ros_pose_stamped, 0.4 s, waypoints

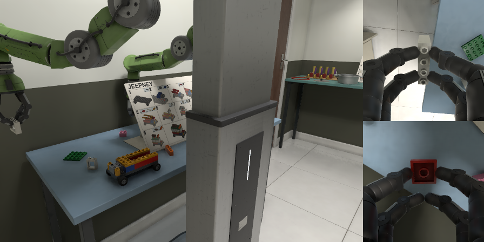R 527 -90 73, 0 0 -100, -63 78 0, 27, tips 19 -20 146, 18 22 146, -18 9 142, -18 -7 142. L 434 433 181, 0 1 -100, 9 -100 -1, 9, tips 18 13 145, 18 -12 145, -18 -12 145, -18 13 145. Base. Camera -461 535 413, 69 -66 -31, -69 -72 0
right_pose: {position: {x: 0.5271, y: -0.0896, z: 0.0726}, orientation: {x: 0.332, y: -0.943, z: 0.002, w: 0.001}}
right_gripper: {position: 0.0267}
right_thumb: {thumb_x: 0.0186, thumb_y: -0.0203, thumb_z: 0.1461}
right_index: {index_x: 0.0184, index_y: 0.0224, index_z: 0.1460}
right_middle: {middle_x: -0.0184, middle_y: 0.0088, middle_z: 0.1425}
right_ring: {ring_x: -0.0184, ring_y: -0.0071, ring_z: 0.1422}
left_pose: {position: {x: 0.4338, y: 0.4331, z: 0.1812}, orientation: {x: -0.999, y: -0.044, z: -0.001, w: 0.003}}
left_gripper: {position: 0.0094}
left_thumb: {thumb_x: 0.0184, thumb_y: 0.0130, thumb_z: 0.1453}
left_index: {index_x: 0.0184, index_y: -0.0124, index_z: 0.1448}
left_middle: {middle_x: -0.0184, middle_y: -0.0123, middle_z: 0.1450}
left_ring: {ring_x: -0.0184, ring_y: 0.0130, ring_z: 0.1449}
base: {forward: 0.0000, left: 0.0000, turn_left: 0.000}

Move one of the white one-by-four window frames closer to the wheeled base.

right_pose: {position: {x: 0.5158, y: -0.0824, z: 0.2279}, orientation: {x: 0.312, y: -0.950, z: 0.000, w: 0.001}}
right_gripper: {position: 0.0120}
right_thumb: {thumb_x: 0.0186, thumb_y: -0.0117, thumb_z: 0.1436}
right_index: {index_x: 0.0184, index_y: 0.0084, index_z: 0.1416}
right_middle: {middle_x: -0.0184, middle_y: 0.0091, middle_z: 0.1420}
right_ring: {ring_x: -0.0184, ring_y: -0.0075, ring_z: 0.1421}
left_pose: {position: {x: 0.4337, y: 0.4330, z: 0.1813}, orientation: {x: -0.999, y: -0.044, z: -0.001, w: 0.003}}
left_gripper: {position: 0.0000}
left_thumb: {thumb_x: 0.0184, thumb_y: -0.0042, thumb_z: 0.1371}
left_index: {index_x: 0.0184, index_y: 0.0150, index_z: 0.1303}
left_middle: {middle_x: -0.0184, middle_y: 0.0167, middle_z: 0.1281}
left_ring: {ring_x: -0.0184, ring_y: -0.0160, ring_z: 0.1279}
base: {forward: 0.0001, left: 0.0001, turn_left: 0.000}
